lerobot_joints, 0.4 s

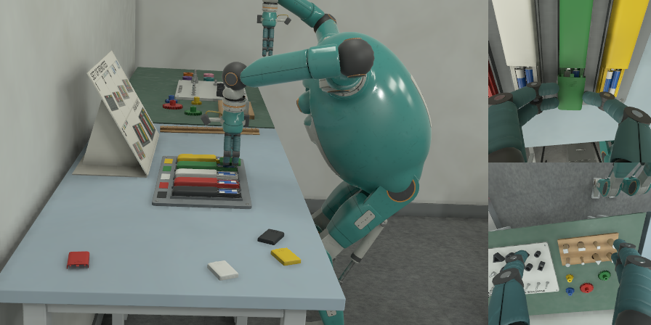R joints -40 94 104 121 -60 115 126, 283 -421 230, 0 0 -100, 0 100 0, 126, tips 0 -75 146, 12 74 147, -12 74 147. L joints 112 119 -94 119 -74 71 -66, 384 442 37, 2 -11 -99, 7 -99 11, 31, tips 0 26 130, 12 -22 130, -12 -22 130. Torso joints 357. Base. Camera 347 2093 537, 0 -96 -29, -100 -2 6
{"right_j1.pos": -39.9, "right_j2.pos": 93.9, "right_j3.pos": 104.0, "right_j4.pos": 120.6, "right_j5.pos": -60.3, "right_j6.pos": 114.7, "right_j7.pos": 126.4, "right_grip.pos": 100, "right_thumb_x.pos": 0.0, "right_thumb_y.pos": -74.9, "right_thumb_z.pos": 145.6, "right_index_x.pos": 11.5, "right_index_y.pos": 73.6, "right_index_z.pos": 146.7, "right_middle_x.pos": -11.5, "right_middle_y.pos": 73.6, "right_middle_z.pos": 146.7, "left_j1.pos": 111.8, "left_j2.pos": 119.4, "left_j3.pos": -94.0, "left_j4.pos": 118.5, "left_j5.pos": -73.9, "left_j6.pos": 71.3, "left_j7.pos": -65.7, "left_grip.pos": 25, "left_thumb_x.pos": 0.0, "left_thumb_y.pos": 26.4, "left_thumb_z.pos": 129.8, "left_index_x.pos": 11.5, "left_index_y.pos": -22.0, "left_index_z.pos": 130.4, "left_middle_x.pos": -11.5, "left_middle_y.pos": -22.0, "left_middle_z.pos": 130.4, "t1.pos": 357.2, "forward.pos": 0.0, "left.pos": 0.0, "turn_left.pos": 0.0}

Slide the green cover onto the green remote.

{"right_j1.pos": -39.9, "right_j2.pos": 93.9, "right_j3.pos": 104.0, "right_j4.pos": 120.6, "right_j5.pos": -60.3, "right_j6.pos": 114.7, "right_j7.pos": 126.4, "right_grip.pos": 100, "right_thumb_x.pos": 0.0, "right_thumb_y.pos": -74.9, "right_thumb_z.pos": 145.6, "right_index_x.pos": 11.5, "right_index_y.pos": 73.6, "right_index_z.pos": 146.8, "right_middle_x.pos": -11.5, "right_middle_y.pos": 73.6, "right_middle_z.pos": 146.8, "left_j1.pos": 110.8, "left_j2.pos": 118.5, "left_j3.pos": -94.8, "left_j4.pos": 117.7, "left_j5.pos": -73.7, "left_j6.pos": 70.2, "left_j7.pos": -66.3, "left_grip.pos": 13, "left_thumb_x.pos": 0.0, "left_thumb_y.pos": 22.2, "left_thumb_z.pos": 128.2, "left_index_x.pos": 11.5, "left_index_y.pos": -18.5, "left_index_z.pos": 129.2, "left_middle_x.pos": -11.5, "left_middle_y.pos": -19.0, "left_middle_z.pos": 129.4, "t1.pos": 357.2, "forward.pos": -0.1, "left.pos": 0.2, "turn_left.pos": 0.0}
